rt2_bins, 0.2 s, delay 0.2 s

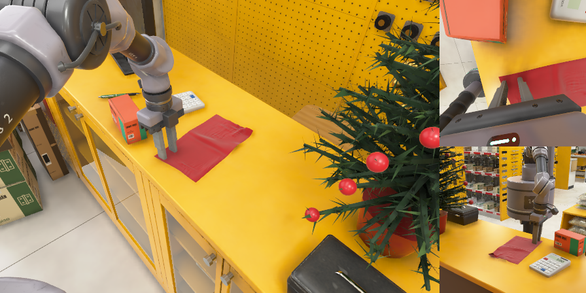R 612 -95 1000, -6 -6 -100, 80 -60 -1, 27. Camera 8 -246 1580, 74 1 -68, 5 -100 4

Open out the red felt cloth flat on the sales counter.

0 128 128 130 128 128 128 255
